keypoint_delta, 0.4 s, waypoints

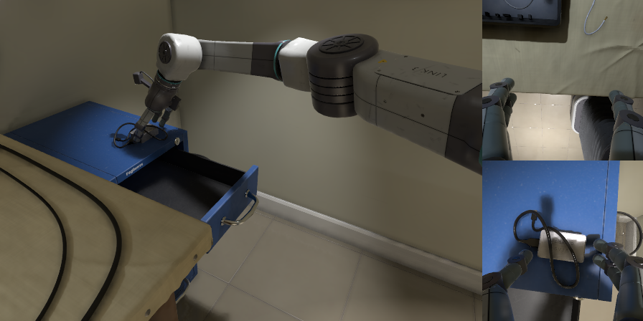R -233 396 754, -43 88 17, 32 -3 95, 85, tips 0 -52 146, 12 51 147, -12 51 146. L -332 221 -184, 0 100 0, 49 0 87, 126, tips 0 75 145, 12 -74 147, -12 -74 147. Camera 1043, 1 55 84, 100 -3 0

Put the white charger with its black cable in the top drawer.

R495508502502502501502501501t500500500i500500500m500500501
